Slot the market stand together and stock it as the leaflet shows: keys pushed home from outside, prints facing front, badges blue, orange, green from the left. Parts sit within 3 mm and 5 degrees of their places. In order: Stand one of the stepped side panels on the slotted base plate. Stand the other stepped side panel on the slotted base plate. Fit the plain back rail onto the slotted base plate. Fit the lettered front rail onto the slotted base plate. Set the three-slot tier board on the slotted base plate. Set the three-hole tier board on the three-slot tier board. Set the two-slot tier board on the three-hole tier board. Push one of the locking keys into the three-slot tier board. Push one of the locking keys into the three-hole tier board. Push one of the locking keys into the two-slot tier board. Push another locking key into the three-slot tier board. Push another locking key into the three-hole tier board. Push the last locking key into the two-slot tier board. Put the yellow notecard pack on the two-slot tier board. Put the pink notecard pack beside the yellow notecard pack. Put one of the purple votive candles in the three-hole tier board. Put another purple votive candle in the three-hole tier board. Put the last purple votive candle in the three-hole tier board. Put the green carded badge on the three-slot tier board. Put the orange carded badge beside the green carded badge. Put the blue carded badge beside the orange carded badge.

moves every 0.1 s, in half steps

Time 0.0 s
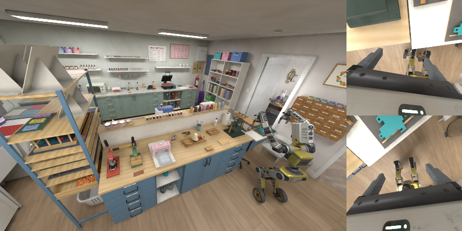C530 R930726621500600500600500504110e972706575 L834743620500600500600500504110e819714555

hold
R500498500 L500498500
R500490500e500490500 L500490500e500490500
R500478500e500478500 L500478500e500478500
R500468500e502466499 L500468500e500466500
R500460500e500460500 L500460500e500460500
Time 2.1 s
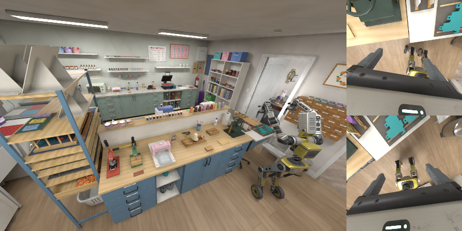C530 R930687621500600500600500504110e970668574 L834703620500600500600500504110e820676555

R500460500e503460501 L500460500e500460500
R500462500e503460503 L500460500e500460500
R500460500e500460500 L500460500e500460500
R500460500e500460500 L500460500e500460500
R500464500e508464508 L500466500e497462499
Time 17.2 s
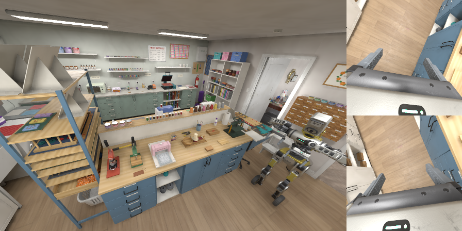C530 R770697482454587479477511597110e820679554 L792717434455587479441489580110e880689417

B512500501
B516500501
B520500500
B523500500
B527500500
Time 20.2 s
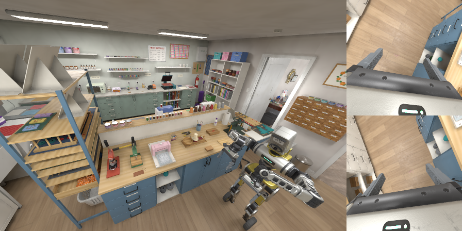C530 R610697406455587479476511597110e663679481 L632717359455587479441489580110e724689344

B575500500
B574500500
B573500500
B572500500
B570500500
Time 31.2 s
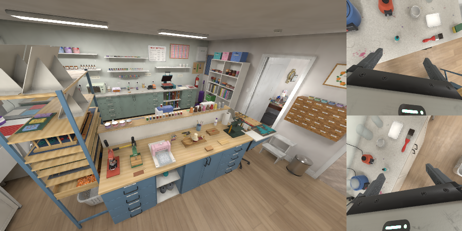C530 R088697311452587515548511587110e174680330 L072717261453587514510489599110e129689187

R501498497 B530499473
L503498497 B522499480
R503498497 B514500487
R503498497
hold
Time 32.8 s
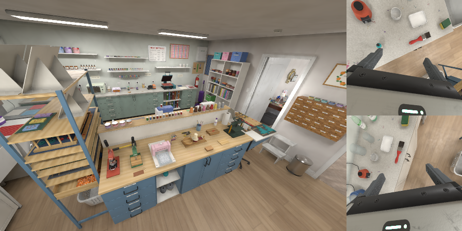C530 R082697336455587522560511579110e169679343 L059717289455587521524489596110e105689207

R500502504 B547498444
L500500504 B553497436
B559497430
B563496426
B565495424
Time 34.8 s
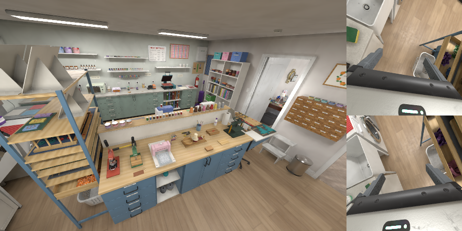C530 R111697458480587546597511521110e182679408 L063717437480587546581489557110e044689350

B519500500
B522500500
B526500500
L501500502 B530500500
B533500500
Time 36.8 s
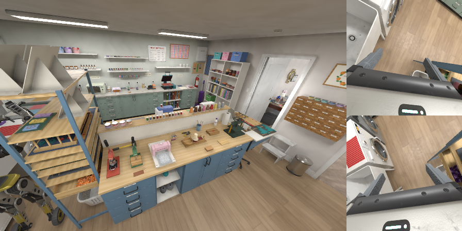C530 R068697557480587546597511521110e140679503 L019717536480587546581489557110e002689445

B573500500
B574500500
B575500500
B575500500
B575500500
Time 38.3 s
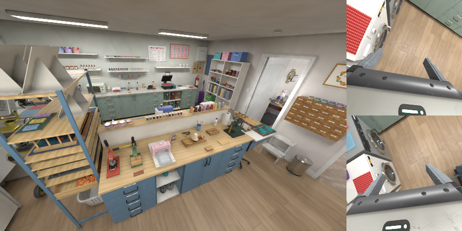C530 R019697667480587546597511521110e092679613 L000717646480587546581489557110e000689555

B564500501
B561500500
B559500500
B556500500
B553500500
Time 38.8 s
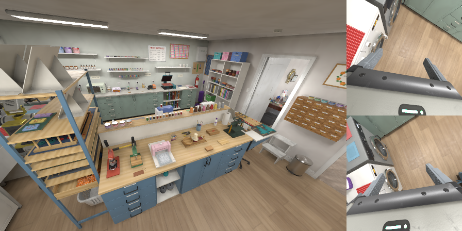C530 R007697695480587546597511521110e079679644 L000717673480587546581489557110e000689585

B550500500
B548500500
B545500500
B541500500
B537500500
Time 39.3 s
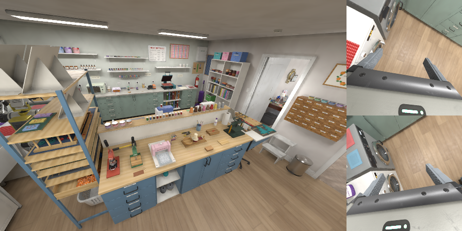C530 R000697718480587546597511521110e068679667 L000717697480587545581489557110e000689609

B533500500
B530500500
B526500500
B522500500
B518500500
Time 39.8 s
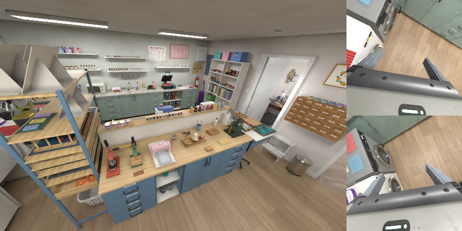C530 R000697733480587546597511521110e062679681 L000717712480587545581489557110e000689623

B514500500
B510500500
B506500500
B503500499
B505500496
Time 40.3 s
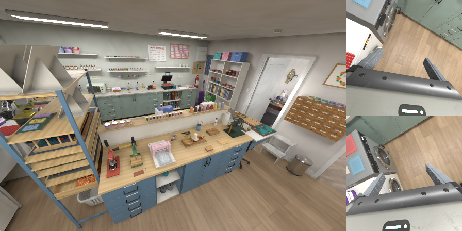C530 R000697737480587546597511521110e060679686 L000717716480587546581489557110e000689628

B512500491
B520500484
B528499477
R502502504 L502502504 B535499471
B542499466
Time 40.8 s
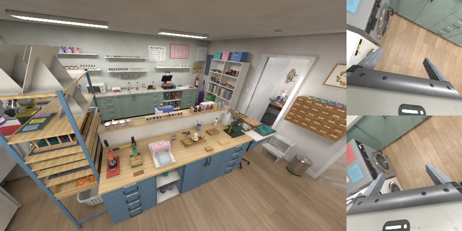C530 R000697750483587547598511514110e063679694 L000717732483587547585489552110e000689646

B548499461
B554498456
R502502504 B559497452
B563497448
B566497446
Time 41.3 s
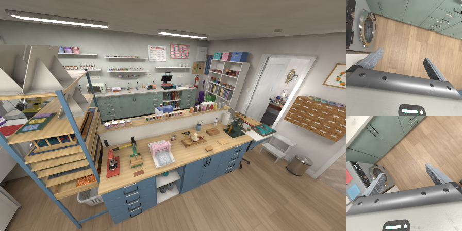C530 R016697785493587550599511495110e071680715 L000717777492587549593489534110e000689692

L503500501 B568496444
B570496442
L503500501 B570496441
B570496442
B569496443
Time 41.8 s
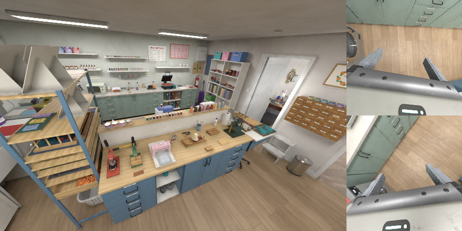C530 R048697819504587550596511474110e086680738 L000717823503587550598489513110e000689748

B568497445
B565497447
B561497450
B556497453
B551498458
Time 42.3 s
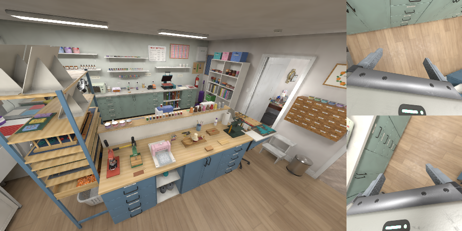C530 R079697841512587548590511457110e104680757 L028717854512587548599489496110e000689795

B545499463
B538499468
B531499473
R498498496 L498498496 B524499480
B517500486
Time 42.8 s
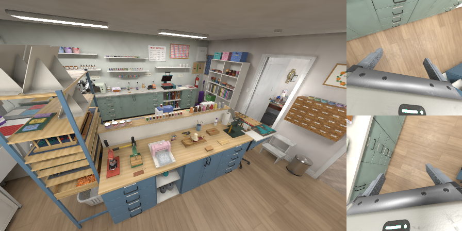C530 R102697852518587546584511447110e116680765 L053717871517587547598489484110e000689820

R496498500 L496498500 B509500493
hold
hold
hold
hold
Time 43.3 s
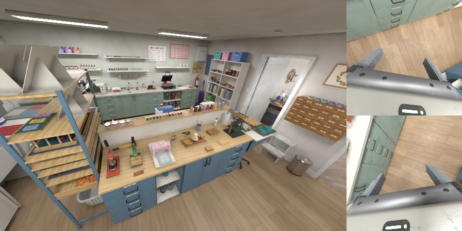C530 R102697852518587546584511446110e117679766 L054717871518587547598489483110e000689823

hold
R500500500 B502500498
B508500491
B518500481
B528499471
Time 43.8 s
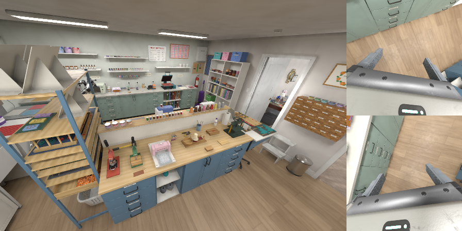C530 R109696853520586546581511443110e119679767 L061717875520587546597489479110e000689827

R506504504 L506504504 B536499462
B544498454
B551498446
B557497440
B561496435
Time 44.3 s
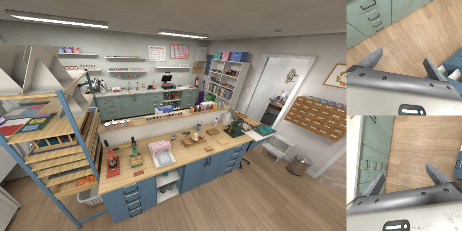C530 R146697858529587541569511428110e137679770 L103717888528587541591489461110e014689855

B565495431
R503500497 L504500498 B567495428
L504500498 B568495426
B568496427
B567496428
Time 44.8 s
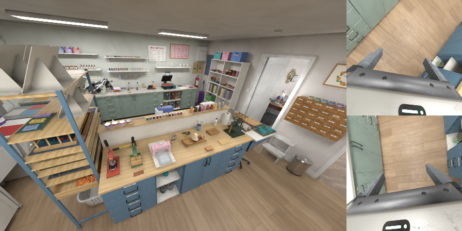C530 R197697851539587531546511412110e164679769 L164717892538587532577489437110e069689884

B564496431
B560496436
B555497442
L497498499 B549498448
B542498455
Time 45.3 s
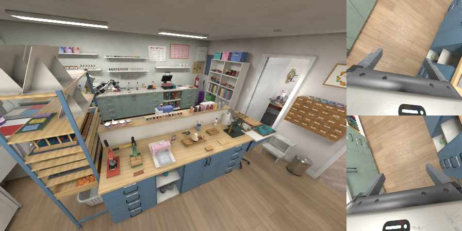C530 R234697837544587523527511404110e187679763 L210717884544587523562489423110e121689897

R498498501 L496498502 B534499464
B525499473
R495498502 B515500483
R495498502 L495498502 B506500493
B503500499
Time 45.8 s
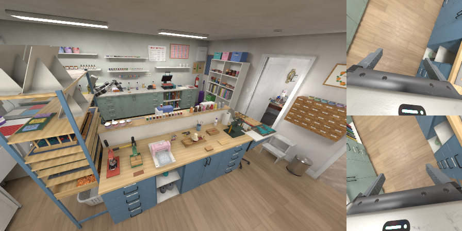C530 R248697829546587519519511402110e195679759 L228717878546587519555489417110e141689899

B505500500
B510500500
L504502498 B515500500
R503502501 B519500500
B523500500
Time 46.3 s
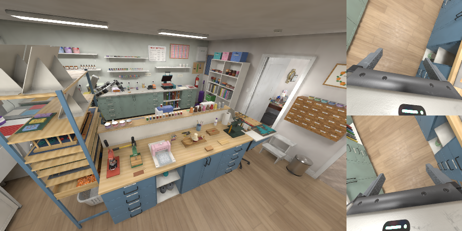C530 R254697832546587519519511402110e200679762 L234717881546587519555489417110e146689901

B527500500
B531500500
L503502501 B534500500
B538500500
B542500499
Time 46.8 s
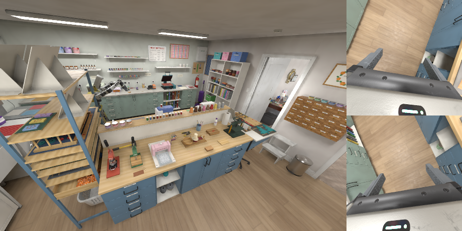C530 R271697839547587519519511402110e216679768 L251717888546587519555489417110e162689908

B545500499
B548500500
B551500500
B555500500
B558500500
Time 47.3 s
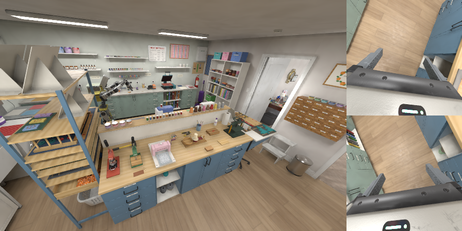C530 R297697849547587519518511402110e241679778 L278717898546587519555489417110e187689918

B560500500
B562500500
B565500500
B567500500
B569500500
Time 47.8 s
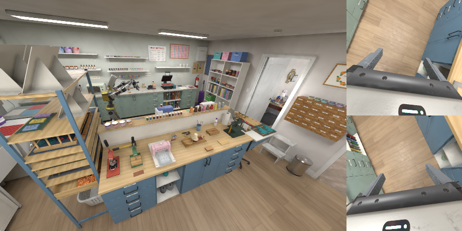C530 R330697862546587518518511402110e274679791 L311717911546587519555489417110e220689931

B571500500
B572500500
B573500500
B574500500
B575500500
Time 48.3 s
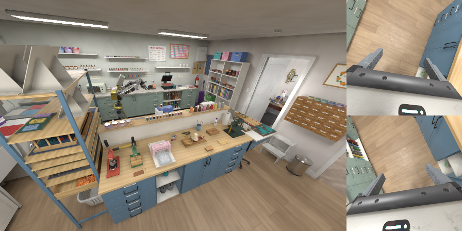C530 R367697877546587519518511402110e310679806 L348717926546587519555489417110e256689946

B575500499
B575500499
B575500500
B575500500
B574500500
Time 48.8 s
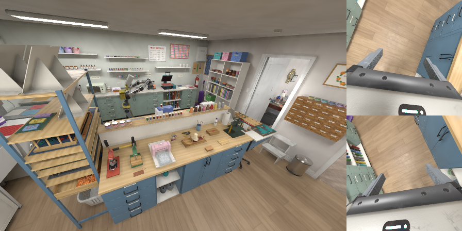C530 R406697893546587518518511402110e349679822 L386717941546587519555489417110e295689961

B574500500
B573500500
B571500500
B570500500
B568500500
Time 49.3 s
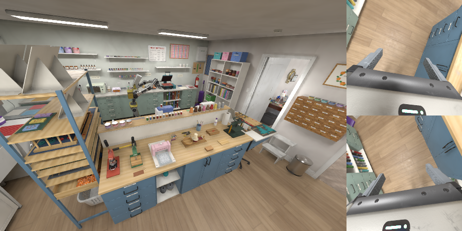C530 R442697907546587518518511402110e385679836 L422717956546587519555489417110e332689976

B566500500
B564500500
B562500500
B560500500
B557500499
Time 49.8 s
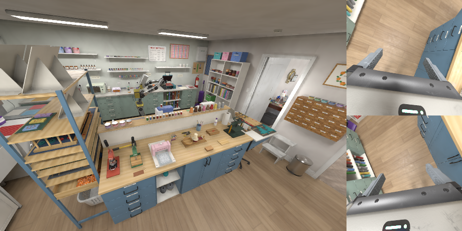C530 R471697919546587518518511402110e418679849 L451717968546587519555489417110e364689989

B554500499
B550500500
B547500500
B544500500
B541500500
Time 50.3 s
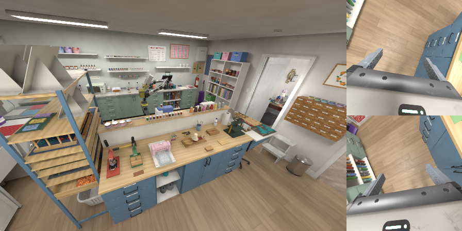C530 R496697929546587518518511402110e443679859 L477717978546587519555489417110e389689999

B537500500
B533500500
B529500500
B525500500
B521500500
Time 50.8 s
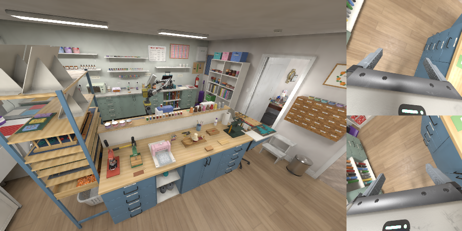C530 R514697936546587518518511402110e459679866 L494717985546587519555489417110e406689999

B517500500
B513500500
B509500500
hold
B502500500
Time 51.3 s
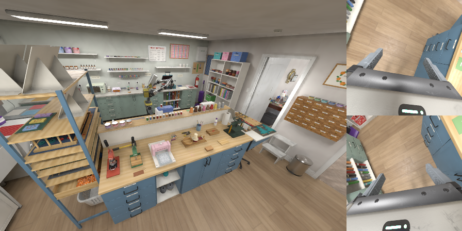C530 R518697938546587518518511402110e465679868 L499717987546587519555489417110e411689999

B504500500
B508500500
B513500500
B518500500
B522500500
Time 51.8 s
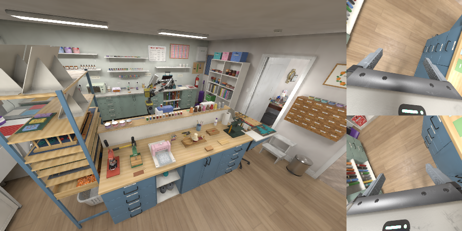C530 R523697940547587518518511402110e470679870 L503717988546587519555489417110e416689999

B525500500
B529500500
B533500500
B537500499
B541500499
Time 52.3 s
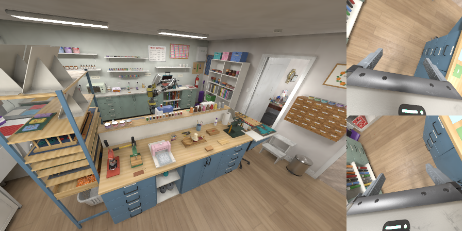C530 R541697947547587518518511402110e485679876 L521717995546587519555489417110e432689999

B544500500
B547500500
B551500500
B554500500
B557500500
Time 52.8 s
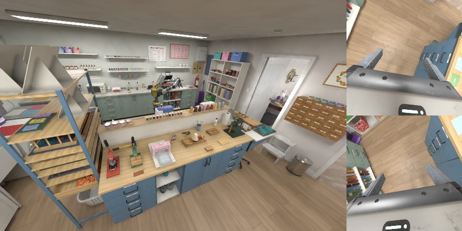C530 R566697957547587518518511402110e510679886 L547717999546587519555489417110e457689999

B559500499
B562500499
B564500500
B566500500
B568500500
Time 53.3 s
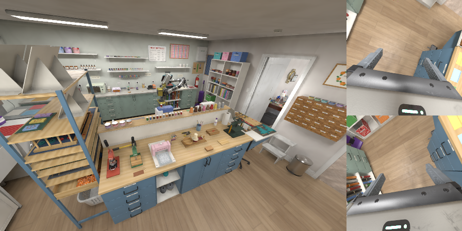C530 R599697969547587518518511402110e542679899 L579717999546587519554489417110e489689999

B570500499
B572500499
B573500500
B574500500
B574500500
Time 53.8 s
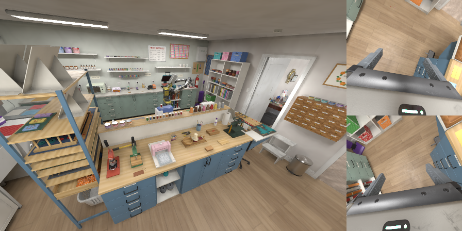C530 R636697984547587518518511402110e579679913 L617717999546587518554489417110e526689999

B575500499
B575500499
B575500500
B575500500
B575500500
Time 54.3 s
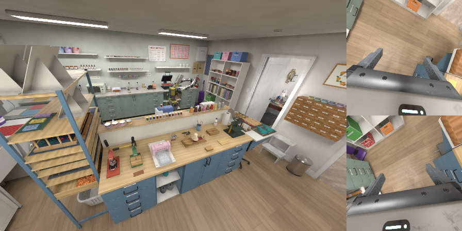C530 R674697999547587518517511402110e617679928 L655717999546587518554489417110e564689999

B574500499
B573500499
B572500500
B571500500
B569500500
